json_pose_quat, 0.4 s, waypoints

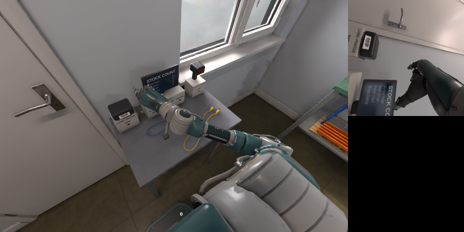R 549 -196 268, 89 -37 -26, 45 80 40, 72, tips 15 -12 123, 15 105 124, 6 44 75, -10 40 66, -21 39 60. Base. Head -33 52. Camera 115 -45 673, 52 -33 -79, -55 -84 0
{"arm": {"position": [0.549, -0.196, 0.268], "rotation": [0.607, 0.316, 0.729, 0.008], "gripper": 0.072, "thumb": [0.015, -0.012, 0.123], "index": [0.015, 0.105, 0.124], "middle": [0.006, 0.044, 0.075], "ring": [-0.010, 0.040, 0.066], "little": [-0.021, 0.039, 0.060]}, "base": [0.000, 0.000, 0.000], "head": [-0.577, 0.906]}

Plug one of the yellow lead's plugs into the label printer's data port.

{"arm": {"position": [0.482, -0.295, 0.177], "rotation": [0.429, 0.518, 0.735, -0.085], "index": [0.015, 0.106, 0.124], "little": [-0.021, 0.038, 0.061]}}
